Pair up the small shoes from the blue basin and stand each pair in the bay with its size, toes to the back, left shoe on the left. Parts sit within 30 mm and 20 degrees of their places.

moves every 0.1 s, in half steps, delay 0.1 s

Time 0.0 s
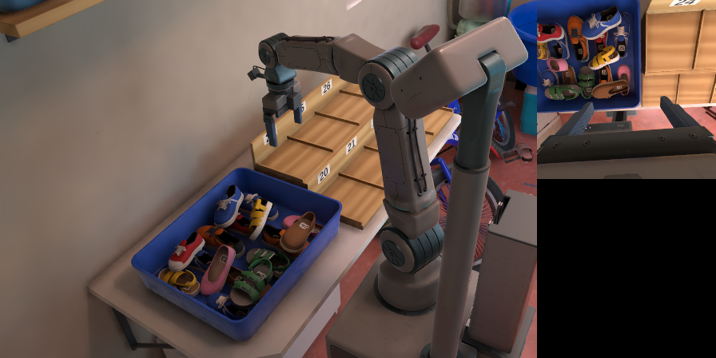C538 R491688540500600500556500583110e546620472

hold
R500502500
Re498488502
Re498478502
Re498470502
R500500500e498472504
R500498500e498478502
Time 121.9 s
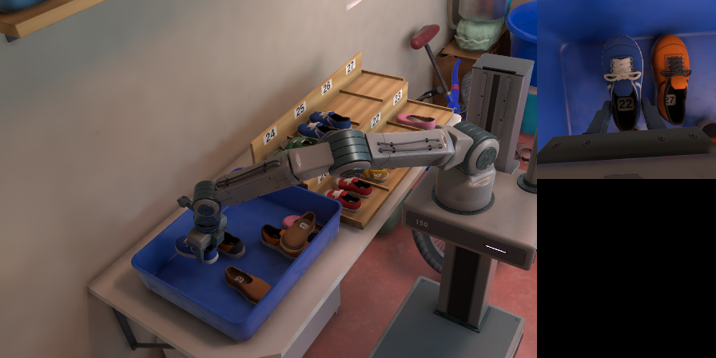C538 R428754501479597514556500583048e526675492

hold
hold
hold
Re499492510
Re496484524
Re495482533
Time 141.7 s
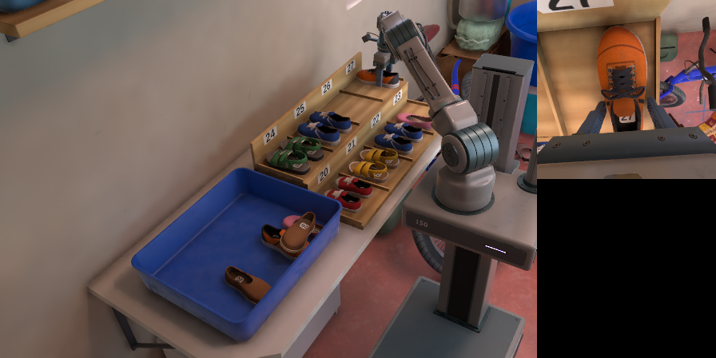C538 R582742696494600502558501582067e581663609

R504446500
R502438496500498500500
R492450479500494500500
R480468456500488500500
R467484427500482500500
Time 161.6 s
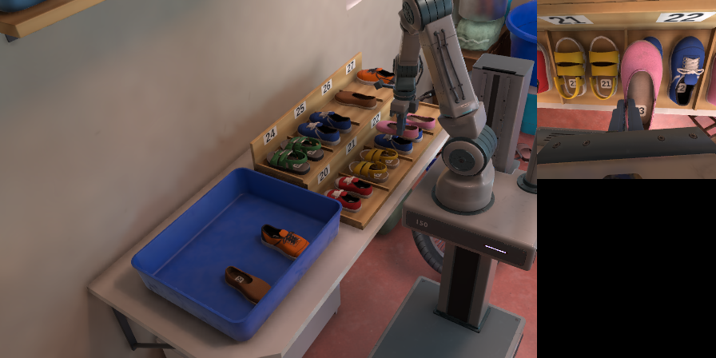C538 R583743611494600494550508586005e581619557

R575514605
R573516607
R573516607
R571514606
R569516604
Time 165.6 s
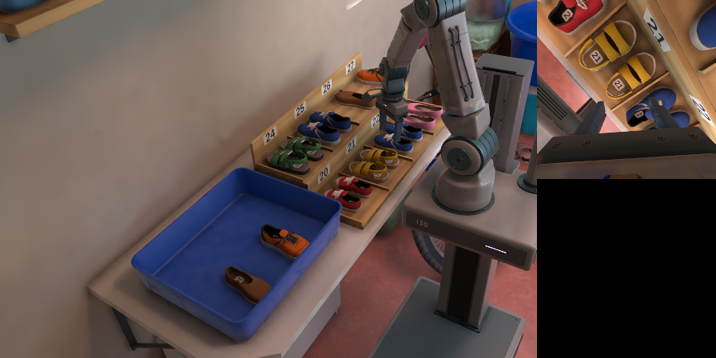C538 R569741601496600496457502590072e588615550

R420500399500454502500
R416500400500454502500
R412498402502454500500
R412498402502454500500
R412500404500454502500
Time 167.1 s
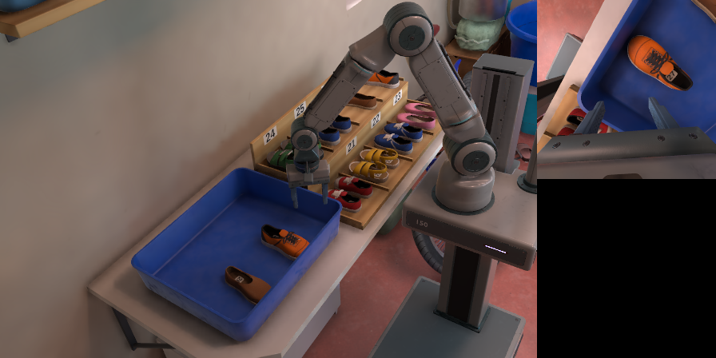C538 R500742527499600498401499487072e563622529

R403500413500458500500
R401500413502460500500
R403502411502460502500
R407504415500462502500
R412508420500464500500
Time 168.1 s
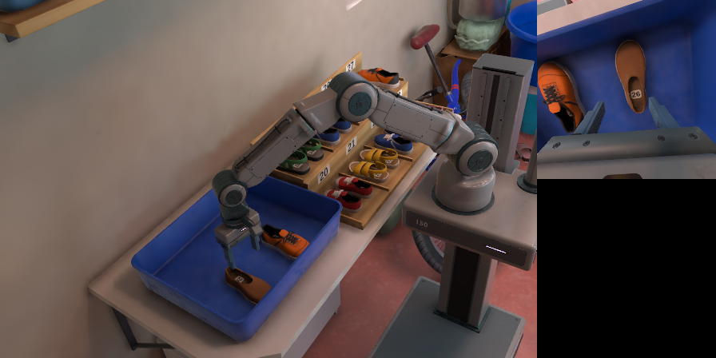C538 R456747486500600500430500429072e531652513

R489540491498488502500
R496522500500494502500
R500508500
hold
hold
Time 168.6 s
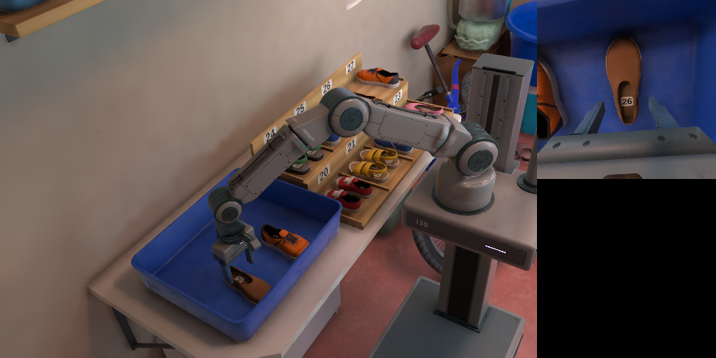C538 R453756484500600500436500423072e527659512

hold
hold
R500516500
R500536500
R500548500
R500546500
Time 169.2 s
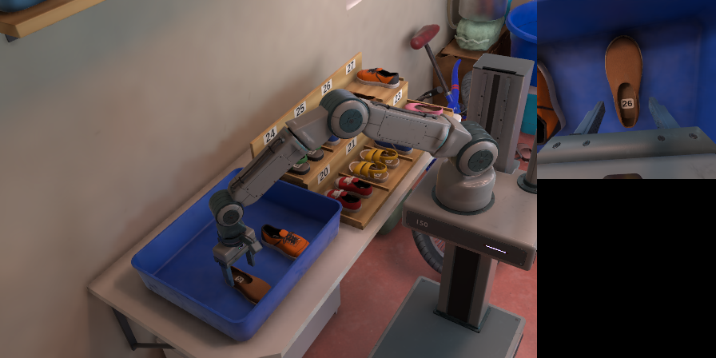C538 R453759484500600500436500423072e526661512

R500538500
R500528500
R500516500
hold
hold
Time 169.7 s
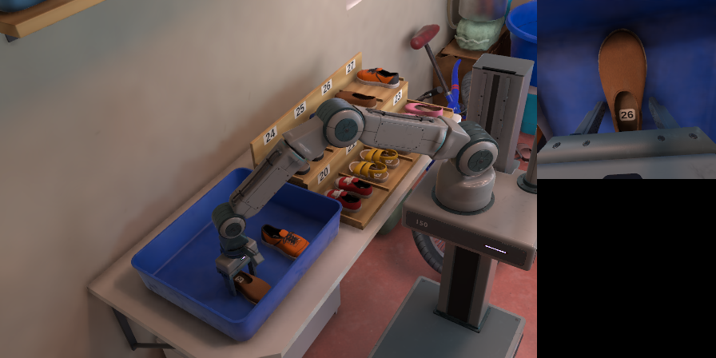C538 R453768484500600500436500423072e524666511

R500498500500500500460
R500498500500500500460
R500500500500500500460
R500500500500500500490
R500498500500500500490
R500486500500500500490
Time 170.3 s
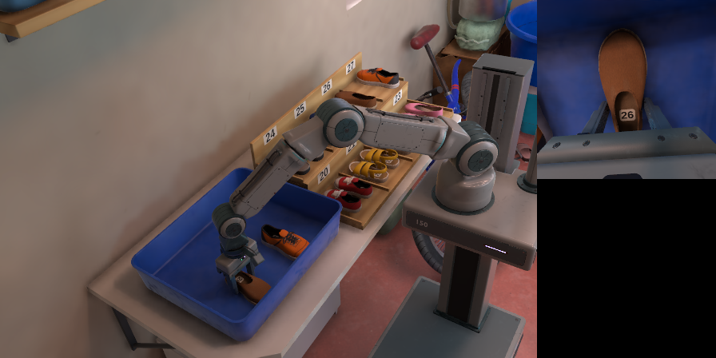C538 R453768484500600500436500423057e524666511

R500470500
R500456500
R500448500
R500448500
R500458500
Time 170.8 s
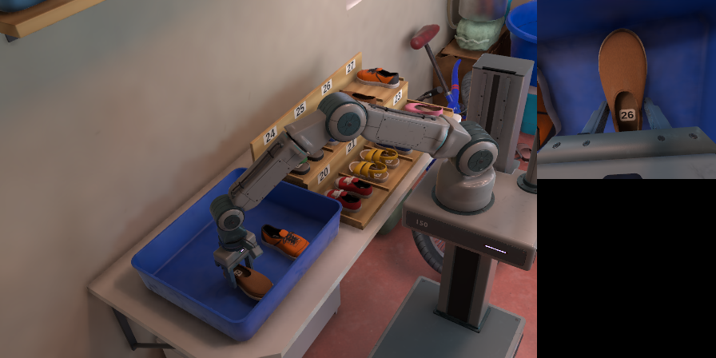C538 R453760484500600500436500423057e526661512

R500476500
hold
hold
R500480502500506500500
R502460504500514500500
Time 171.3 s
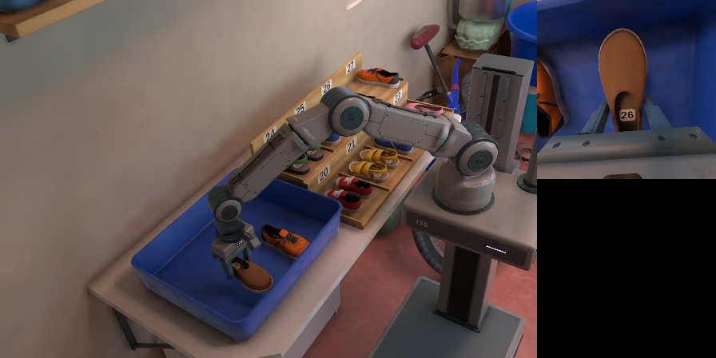C538 R453755484500600500436500423057e527659512

R507440509500520500500e522466498
R512434519500524500500
R517434528500528500500
R522440540500528498500
R527446548500530498500
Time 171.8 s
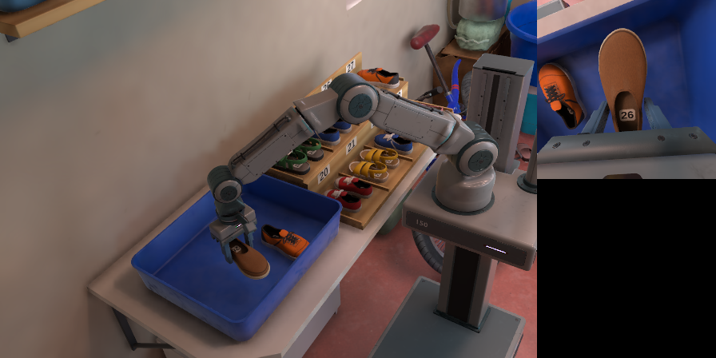C538 R455741487500600500423500436057e533650513

R534452557500532500500
R541462566500534500500
R546470576500536500500
R551478585500542498500
R555482593500546498500
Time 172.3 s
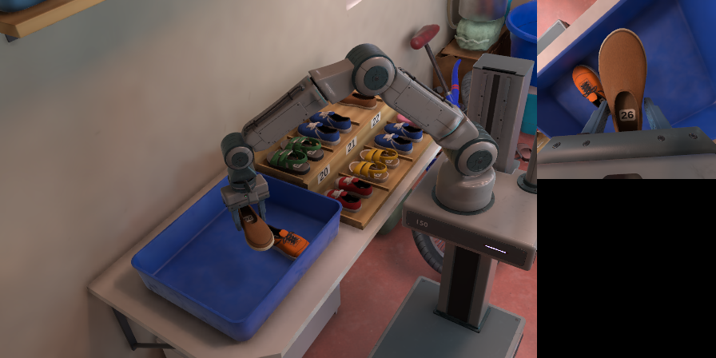C538 R464729503499600500408499462057e543636520

R560488603500550500500
R565494608500554500500
R568496614500558498500
R568498614500558498500
R568498614500558500500
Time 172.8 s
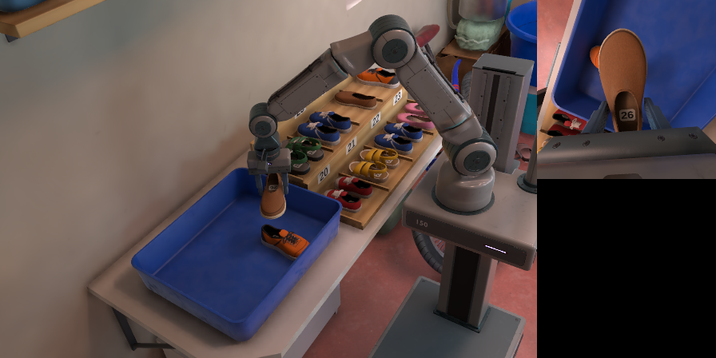C538 R480727530500600500400500508057e557625528

R567496612500558500500
R565494612500560500500
R566496614500560498500
R566496614500560498500
R567496612502560500500
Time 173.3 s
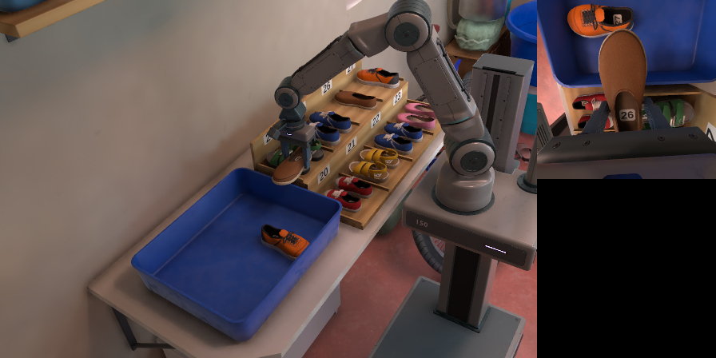C538 R498726560500600500419500559057e567620535

R567496610502560500500
R565496610500560500500
R563498612500558500500
R566498614500558500500
R568496614500558500500
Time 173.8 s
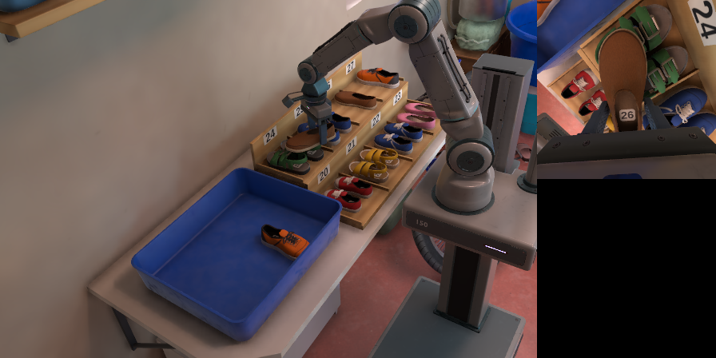C538 R515726589499600500462500592057e571619542

R568494614500556500500
R565496612500554500500
R565498610500554500500
R563500610502552500500
R561504607502550500500
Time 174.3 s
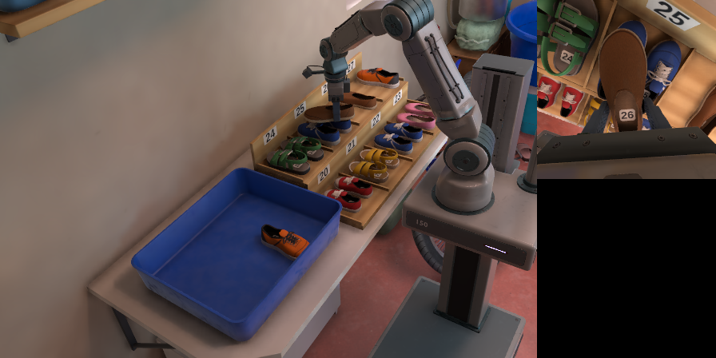C538 R534725622499600500517501598057e568624556

R556514597500544500500
R549524584500538500500
R536538561500532500500
R524550538502526500500
R508556521502518500500
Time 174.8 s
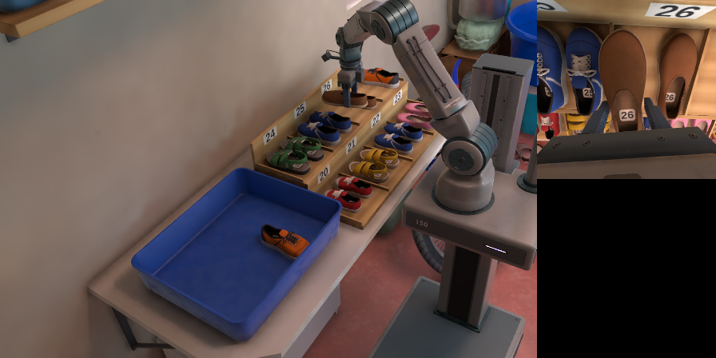C538 R546730643500600499549501587057e564631567

R495554513500512500500
R491544509500508500500
R490530505
R492514503
hold
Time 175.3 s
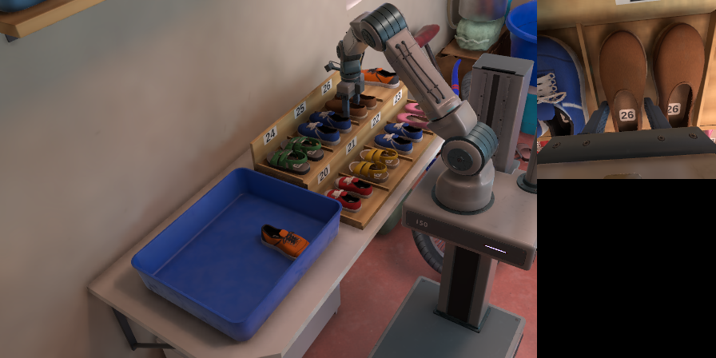C538 R545742647500600500558500581057e560637574

hold
hold
R500500500500500500514
R500500500500500500508
hold
hold
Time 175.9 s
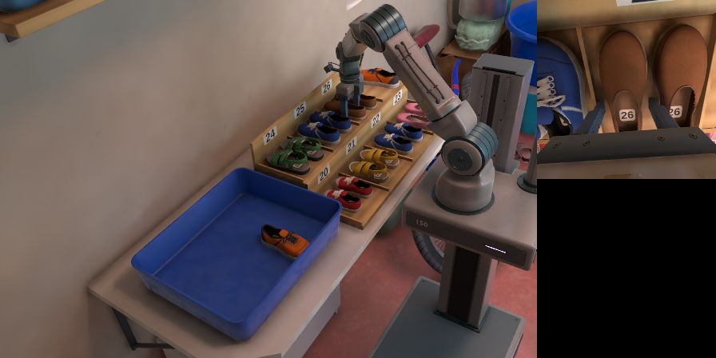C538 R545743647500600500558500581071e559638574

hold
hold
R500490498
R500474498
R500454498500496500500
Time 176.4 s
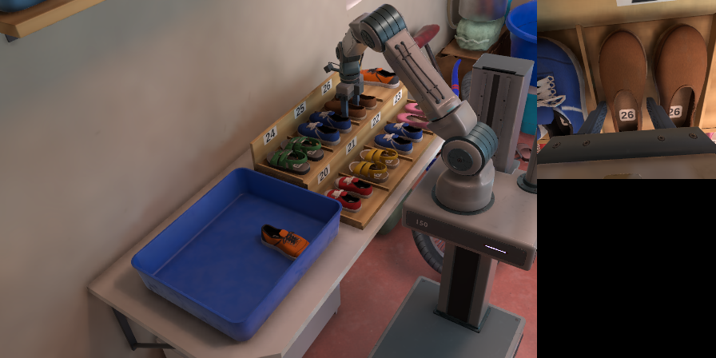C538 R545742647500600500558500581065e560637574

R500440498500490500500
R493440487500480500500
R483452466500470500500
R466466439500460500506
R453480414500450500500
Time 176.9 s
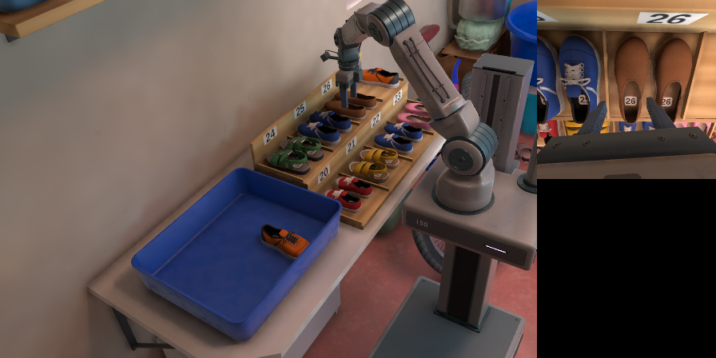C538 R543729643500600500547500589065e564631568

R448492401500444500500
R450498398500440500500
R450500400500440500500
R448498403500438500500
R448498405500438500500
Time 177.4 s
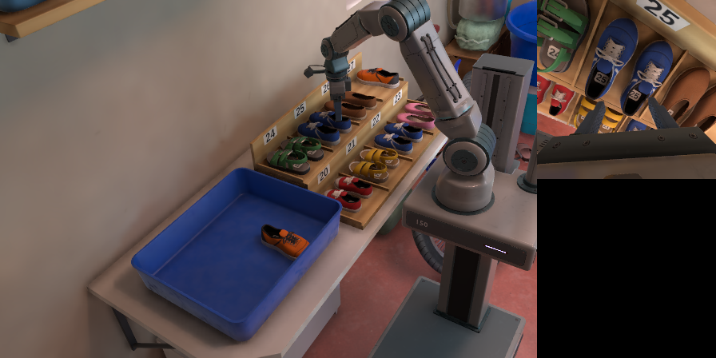C538 R530727619499600500498500600071e569623554

R451498406498440500500
R453500408498440500500
R455502408500440500500
R453500408500438500500
R453500408500438498500
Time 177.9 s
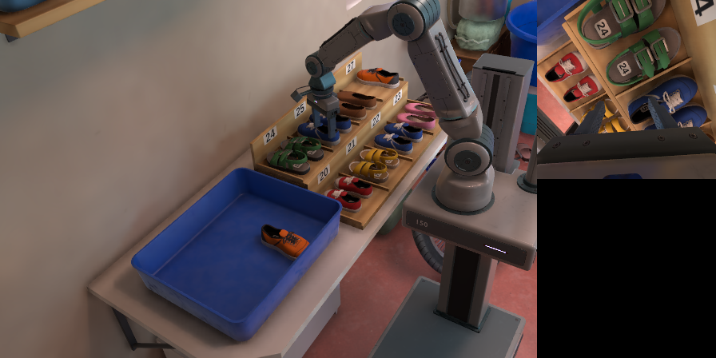C538 R518726594499600500445499583071e572619545

R451500410500440500500
R453500412500440500500
R453500412500440500500
R453500410500438500500
R453500410498438500500
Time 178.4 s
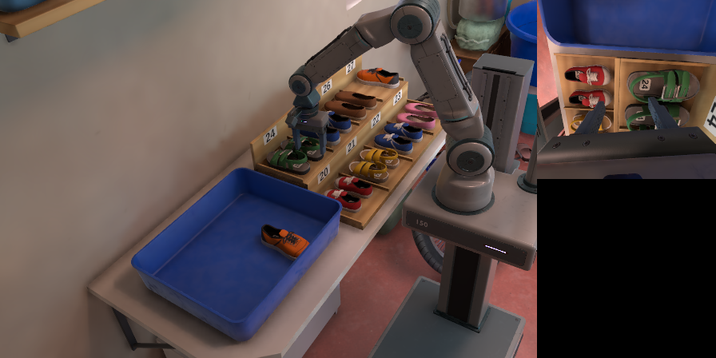C538 R505726570500600500409500541071e571619539

R453500410498440500500
R453502410500440500500
R453504408500438500500
R451510408500440500500
R453520412500444500500
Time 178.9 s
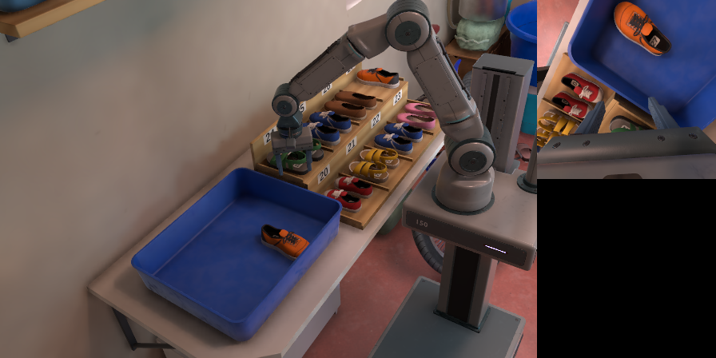C538 R493727547500600500401500485071e566621535

R456528420498448500500
R461534428498452500500
R468542437500456502500
R473550446500460502500
R478556460498464500500
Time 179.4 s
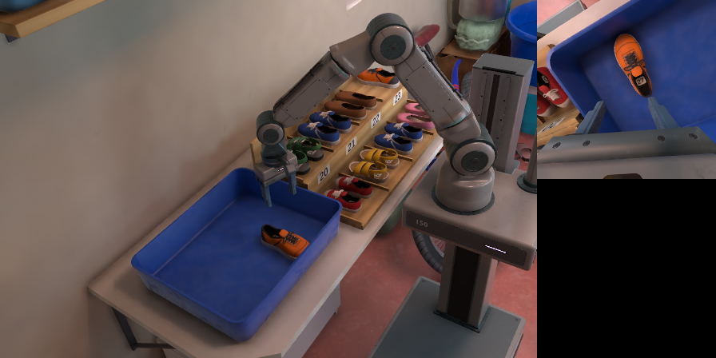C538 R482735526500600500419501442071e554627531

R483564472498464500500
R490562481500468500500
R497552488500476502500
R500534496500484502500
R500516500
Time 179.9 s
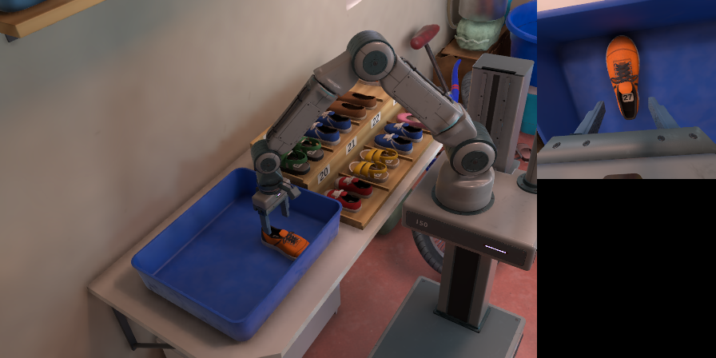C538 R478750519500600500439500421071e544635530

hold
hold
hold
R500514502
R498530502
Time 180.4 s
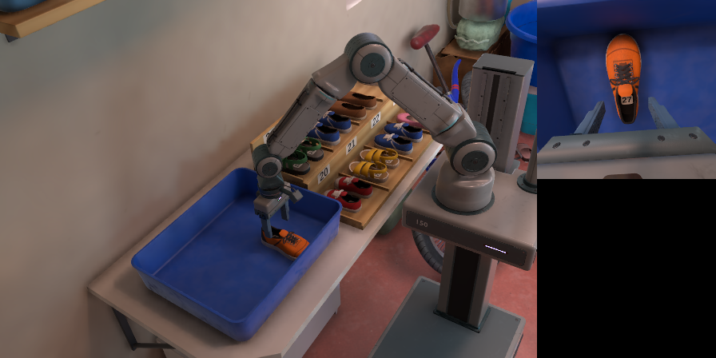C538 R478753519500600500442500419071e543636530

R498546502
R496552502
R498550500
R500544500
R500532500
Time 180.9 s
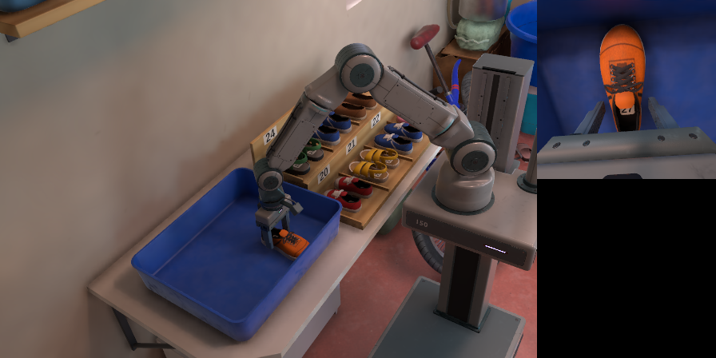C538 R478764519500600500442500419071e538642530

R502524500
R500512500
hold
hold
R500500500500500500460
R500500500500500500460
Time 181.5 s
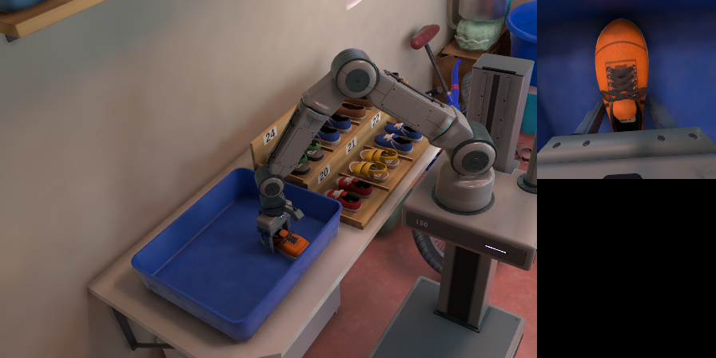C538 R478769520500600500442500419071e535645530

R500500500500500500460
R500500500500500500490
R500494500500500500490
R500482500500500500490
R500466500
